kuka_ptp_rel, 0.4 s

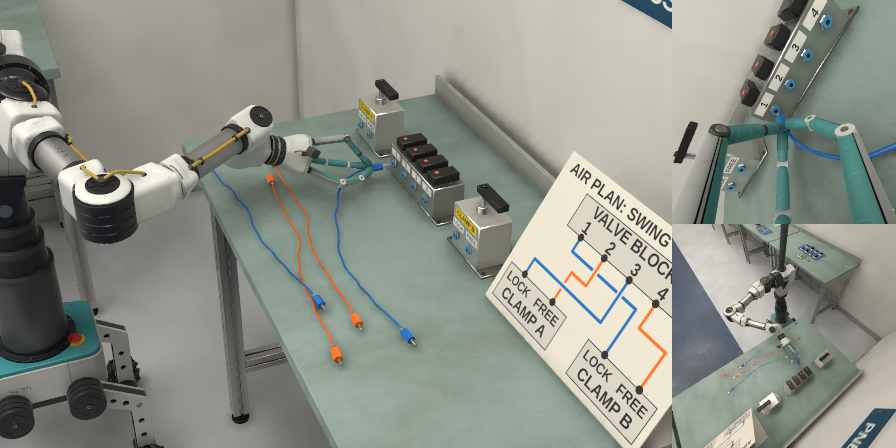R joints 84 79 -74 114 -146 41 60, 735 -372 927, 93 0 -37, -37 0 -93, 2, tips 0 -4 197, 8 3 199, -9 3 199. Torso joints 219. Base. Camera 64 -1983 1947, 29 78 -56, 93 -36 -1

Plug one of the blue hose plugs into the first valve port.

PTP_REL {A1 -0.35, A2 -0.27, A3 -0.02, A4 -1.11, A5 -0.35, A6 -1.75, A7 0.03}
GRIP(0.0)
